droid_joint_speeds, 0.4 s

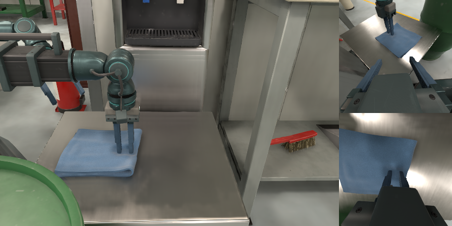R joints 44 42 48 0 -90 -89, 404 -507 447, -1 0 -100, 71 -71 -1, 20. L joints -38 7 14 43 -61 -63, 380 -274 531, 0 -76 -64, -100 0 0, 80. Torso joints 195. Camera 56 -971 909, 64 57 -52, 68 -74 3

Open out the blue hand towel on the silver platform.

[0.01, 0.051, 0.051, 0.00, 0.00, -0.01, 0.74, 0.00, 0.000, 0.000, 0.00, 0.00, 0.00, 0.00, 0.000]
